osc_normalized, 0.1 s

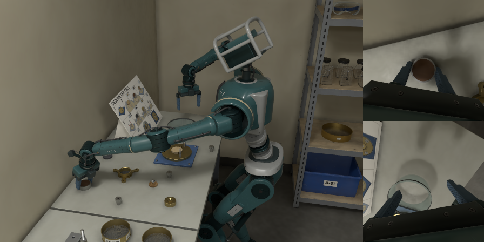R 369 -235 141, 0 0 -100, -75 -66 0, 110. L 648 440 20, 31 -13 -94, -37 -93 0, 54. Base. Camera -175 1576 989, 28 -85 -45, -95 -30 -1

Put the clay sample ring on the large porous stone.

[0.000, 0.000, 0.000, 0.000, 0.000, 0.000, -1.00, 0.001, -0.002, 0.062, 0.000, 0.000, 0.000, 0.18, 0.000, 0.000, 0.000]
